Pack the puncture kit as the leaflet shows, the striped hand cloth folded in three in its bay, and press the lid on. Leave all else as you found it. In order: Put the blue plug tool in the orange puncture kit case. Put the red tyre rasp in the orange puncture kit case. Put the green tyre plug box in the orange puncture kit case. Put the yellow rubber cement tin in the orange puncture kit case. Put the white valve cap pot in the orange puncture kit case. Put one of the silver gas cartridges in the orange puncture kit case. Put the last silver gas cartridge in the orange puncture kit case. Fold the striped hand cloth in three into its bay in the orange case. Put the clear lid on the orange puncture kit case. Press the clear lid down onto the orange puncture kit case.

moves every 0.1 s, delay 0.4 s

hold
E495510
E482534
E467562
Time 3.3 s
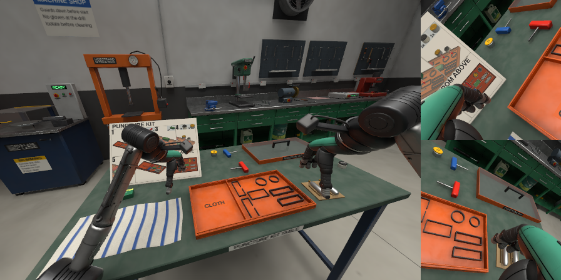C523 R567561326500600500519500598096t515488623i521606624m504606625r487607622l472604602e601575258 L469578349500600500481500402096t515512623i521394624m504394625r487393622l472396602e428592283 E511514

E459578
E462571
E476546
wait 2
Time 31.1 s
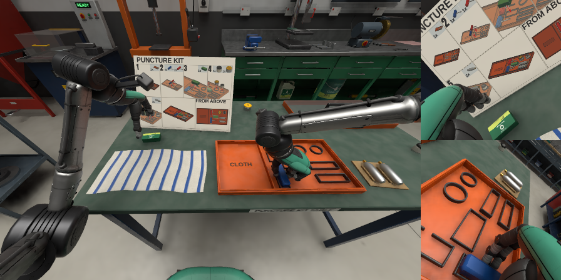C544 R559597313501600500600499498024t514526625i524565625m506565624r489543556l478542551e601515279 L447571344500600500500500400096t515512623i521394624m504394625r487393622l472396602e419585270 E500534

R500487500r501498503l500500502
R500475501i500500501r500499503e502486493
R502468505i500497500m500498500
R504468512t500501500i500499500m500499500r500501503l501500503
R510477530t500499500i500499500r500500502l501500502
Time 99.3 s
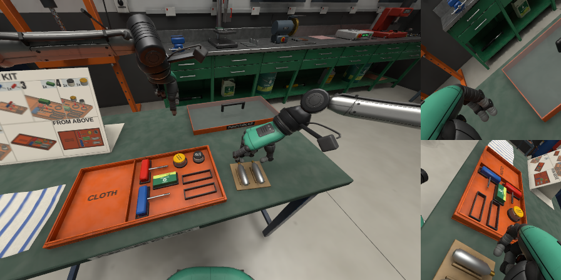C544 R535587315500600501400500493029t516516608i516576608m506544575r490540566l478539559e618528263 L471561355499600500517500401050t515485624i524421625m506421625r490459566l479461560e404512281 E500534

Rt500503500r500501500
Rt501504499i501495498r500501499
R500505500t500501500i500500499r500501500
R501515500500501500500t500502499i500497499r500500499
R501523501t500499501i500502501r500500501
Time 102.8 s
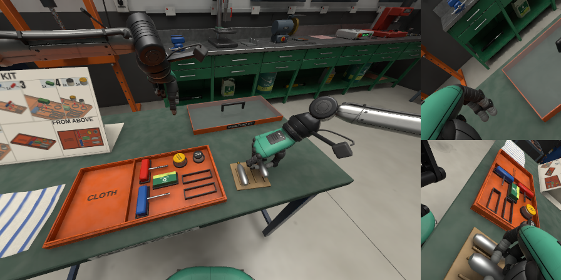C544 R541591314500600500401500488008t518530606i518563608m506544564r490541557l479541553e621530260 L471560354499600500517500401050t515485624i524421625m506421625r490459566l479461560e405512280 E500534

R498500500500502500500
R487500499500510500500e498495502
R476501499500519499500e497493504
R466501499500527499500e495490507
R459501499500532500500
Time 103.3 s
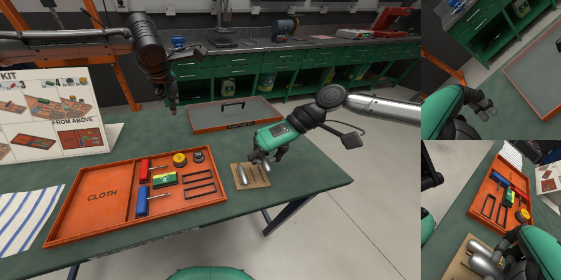C544 R541586314500600500401500488009t518530606i518563608m506545563r490542556l478541551e621529259 L471560354499600500517500401050t515485624i524421625m506421625r490459566l479461560e405511280 E500534

R458499498500532500500
R462501497500531500500
R463502497501530500500e479492525 Le500499500
R461502497501531500500e475504531
R459501498501533501500e464506537
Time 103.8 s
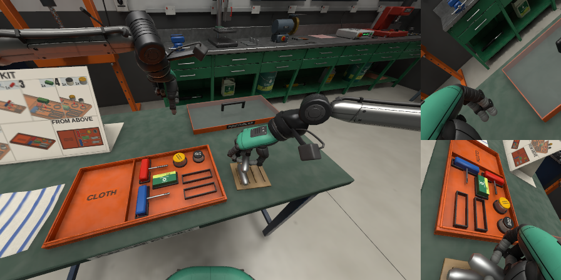C544 R525586313501600499405502531009t518530606i518563608m506545563r490542556l478541551e618524263 L471560354499600500517500401050t515485624i524421625m506421625r490459566l479461560e405511280 E500534

R456502499501535501500
R455504500502535500500
R459511498502532500500
R469517497501525500500
R484521499501514500500e468511514
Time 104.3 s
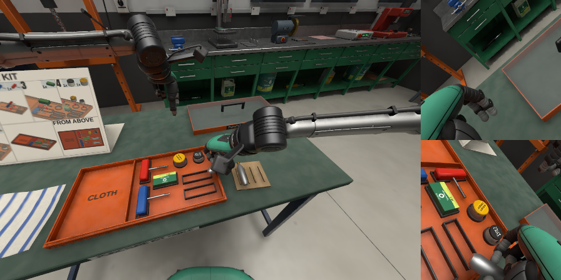C544 R504588312501600498437502578009t518530607i518563608m506545563r490542556l478541551e605522278 L471561355499600500517500401050t515485624i524421625m506421625r490459566l479461560e404512281 E500534

R495520500501505500500e485508506
R500511500
R500503500
hold
hold
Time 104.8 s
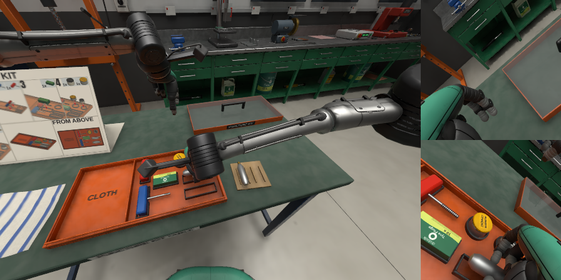C544 R489596312500600499475501597009t518530607i518563608m506545563r490542556l478541551e579525294 L471560354499600500517500401050t515485624i524421625m506421625r490459566l479461560e405512280 E500534

R500500499499500503500
R500501498499500506500
R500503498499500506500
R501504499499500505500
R501504499
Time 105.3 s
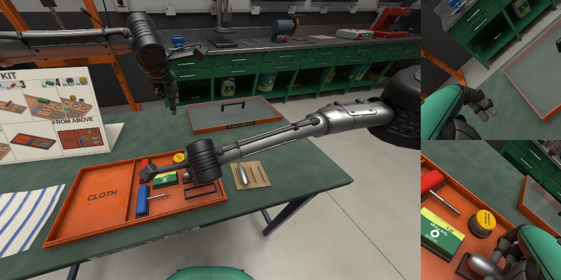C544 R488598312499600499475501597009t518530607i518563608m506545563r490542556l478541551e577526294 L471560354499600500517500401050t515485624i524421625m506421625r490459566l479461560e405512280 E500534

R501503500
R502502501
R503501501500500499500
R502500500501500496500
R500500500502500494500
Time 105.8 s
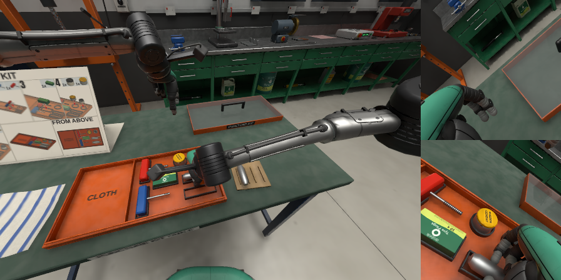C544 R488600311491600497475500597009t518530607i518563608m506545563r490542556l478541551e582529293 L471560354499600500517500401050t515485624i524421625m506421625r490459566l479461560e405512280 E500534

R500500500501500495500
hold
hold
Rt501504498i501495498
Rt500501499i500498499
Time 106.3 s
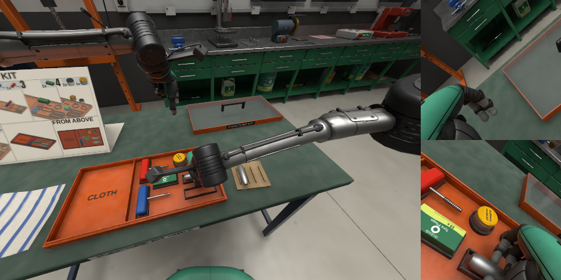C544 R489600311497600499475500597009t518530607i518563608m506545563r490542556l478541551e580529294 L471560354499600500517500401050t515485624i524421625m506421625r490459566l479461560e405512280 E500534

Rt500499500i500501500
hold
Rt500497500i500502500
Rt499497500i499503500
Rt499497500i499505500
hold
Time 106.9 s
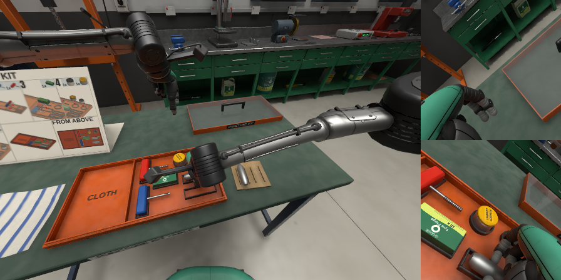C544 R489600311498600499475501597009t518530607i518563608m506545563r490542556l478541551e579528294 L471560354499600500517500401050t515485624i524421625m506421625r490459566l479461560e405512280 E500534

R499498500t500499500
R500488500
R500475500m500499503r500499502l500499501e503485497
R501466499m500498507r500499504l500499503e505481496
R503463499500497500500m500498507r500497505l500500505e510479493
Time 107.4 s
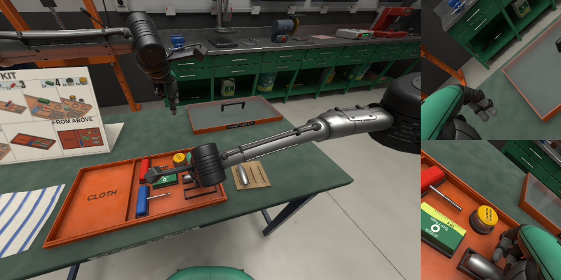C544 R489600311498600499475501597015t517526606i517568607m506545563r490542556l478541551e579528294 L471560354499600500517500401050t515485624i524421625m506421625r490459566l479461560e405512280 E500534

R512471499500488500500m500499507r500499506l500500504
R521480501501478500500m500500505
R527493500500471500500r500501503l500500502
R529500500500467499500r500500502
R532505500500465499500r500500502l500500502
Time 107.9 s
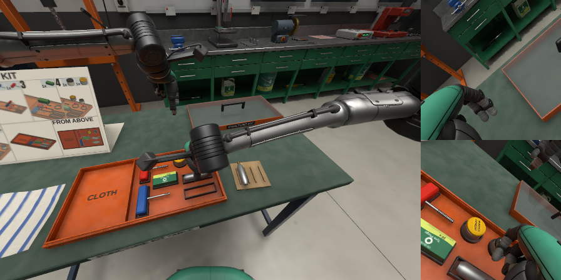C544 R490588311498600499474501596015t517526607i517568607m506543569r490541560l478540554e582522292 L471561354499600500517500401050t515485624i524421625m506421625r490459566l479461560e405512281 E500534

R534505501500465500500t500499500i500501500
R534504502500465500500r500500501l501498502
R533504502500465500500
R532505502500464500500l501499501
R531504501500465500500
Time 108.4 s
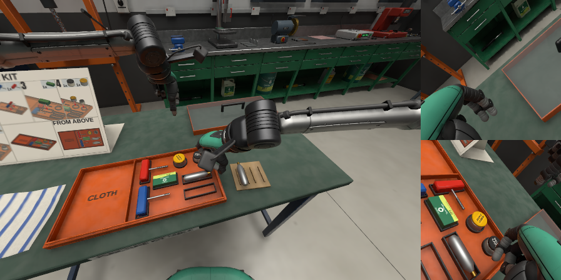C544 R503584311500600499429501570015t517526607i517568607m506543574r490540565l478541557e604523279 L471561355499600500517500401050t515485624i524421625m506421625r490459566l479461560e404512281 E500534

R528504499499468500500e504508495
R524504498499473500500e502505498
R514503499499484500500
R505502499499494500500
hold
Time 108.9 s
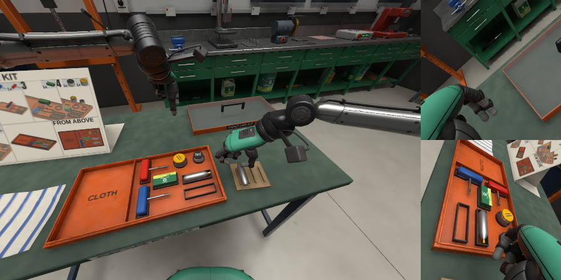C544 R521586312500600500401500513017t517525607i517569608m506543574r490540566l479539559e616530267 L471561355499600500517500401050t515485624i524421625m506421625r490459566l479461560e405512281 E500534

hold
hold
hold
R500511501500500499500
R499521501
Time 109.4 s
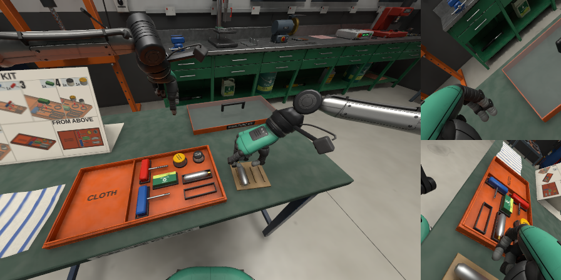C544 R528587312499600500401499488017t517525607i517569608m506543574r490540566l479539559e616531266 L471560354499600500517500401050t515485624i524421625m506421625r490459566l479461560e405512280 E500534

R499525500
R500523499
R501520499
R501514499
R500507499
hold
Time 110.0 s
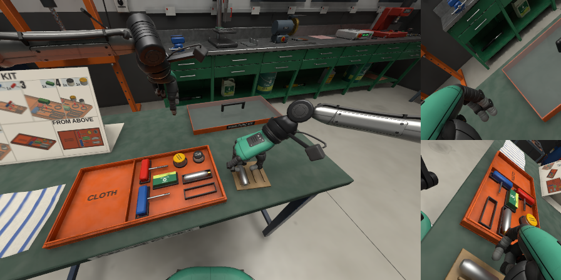C544 R527594312500600499401500488017t517525607i517569608m506543574r490540566l479539559e616534268 L471561354499600500517500401050t515485624i524421625m506421625r490459566l479461560e405512280 E500534

hold
Rt500503500i500497500
R500500500t500505500i500495500
hold
Rt500503500i501495500
